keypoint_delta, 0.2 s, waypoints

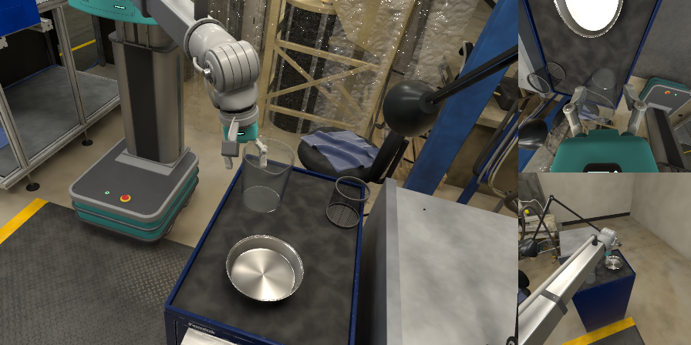R 26 421 534, 21 98 -1, -98 21 6, 53. Camera 609, 8 63 77, 99 -12 0

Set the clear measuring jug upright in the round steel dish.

R510501540482508528482498493
